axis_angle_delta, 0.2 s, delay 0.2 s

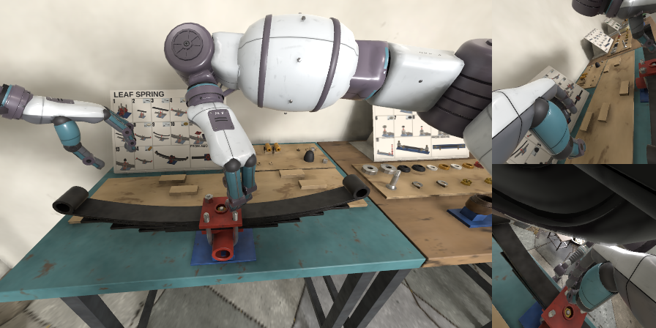R 551 -3 154, 0 0 -100, -95 -32 0, 3, tips 22 45 153, 34 68 154, 9 69 154. L 718 298 168, 17 -20 -97, -63 73 -26, 57, tips 21 -19 153, 30 -97 155, 6 -96 155. Base. Head -4 31. Camera 271 -6 392, 85 -6 -52, -7 -100 0

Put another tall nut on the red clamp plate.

right position: -0.4 0.2 -0.9; rotation: 0.03 -0.08 1.00 1.9; gripper: 0.0; thumb: 0.1 0.7 -0.2; index: -0.1 -0.4 -0.1; middle: 0.0 -0.4 -0.2
left position: 0.0 0.0 0.2; rotation: -0.06 -0.99 -0.12 0.1; gripper: 5.7; thumb: 0.0 0.0 0.0; index: 0.0 0.0 0.0; middle: 0.0 0.0 0.0
base: 0.0 0.0 0.0
